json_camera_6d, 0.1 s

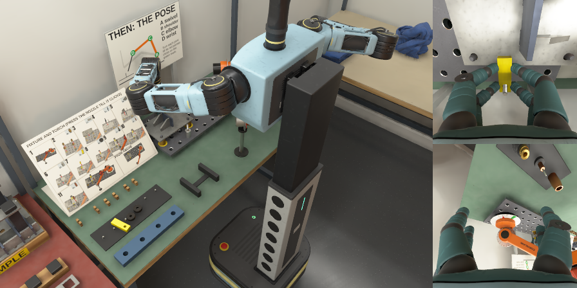R 316 -372 1715, -49 58 65, -12 70 -70, 112, tips 19 -66 131, 19 66 131, -19 66 131, -19 -66 131. L -254 -154 1642, 1 70 71, -69 52 -50, 15, tips 19 15 130, 19 -16 131, -19 -15 130, -19 16 130. Base. Camera 1987, -1 -71 -70
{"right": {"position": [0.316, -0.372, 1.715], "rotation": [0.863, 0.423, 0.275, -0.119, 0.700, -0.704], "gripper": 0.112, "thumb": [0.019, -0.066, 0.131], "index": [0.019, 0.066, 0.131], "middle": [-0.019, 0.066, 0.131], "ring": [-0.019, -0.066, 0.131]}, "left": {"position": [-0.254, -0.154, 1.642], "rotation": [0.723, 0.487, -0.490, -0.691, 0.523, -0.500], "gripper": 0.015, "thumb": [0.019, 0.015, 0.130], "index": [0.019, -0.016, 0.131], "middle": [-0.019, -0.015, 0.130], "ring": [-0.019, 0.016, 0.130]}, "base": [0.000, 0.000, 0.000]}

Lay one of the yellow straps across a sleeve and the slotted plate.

{"right": {"position": [0.317, -0.372, 1.714], "rotation": [0.864, 0.423, 0.275, -0.119, 0.701, -0.703], "gripper": 0.112, "thumb": [0.019, -0.066, 0.131], "index": [0.019, 0.066, 0.131], "middle": [-0.019, 0.066, 0.131], "ring": [-0.019, -0.066, 0.131]}, "left": {"position": [-0.254, -0.152, 1.643], "rotation": [0.723, 0.489, -0.488, -0.691, 0.522, -0.500], "gripper": 0.001, "thumb": [0.019, 0.011, 0.129], "index": [0.019, -0.009, 0.129], "middle": [-0.019, -0.009, 0.128], "ring": [-0.019, 0.010, 0.128]}, "base": [0.000, 0.000, 0.000]}
